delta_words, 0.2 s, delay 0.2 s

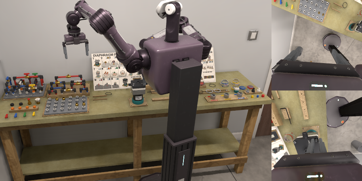R 65 877 1692, 0 100 0, 12 0 -99, 15. L -334 567 1439, 0 100 0, 91 0 41, 110. Base. Camera 1064, 0 49 87, 100 0 0

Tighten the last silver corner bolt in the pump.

R right 1 down 1 away 1 ccw 54 L right 0 B500500500
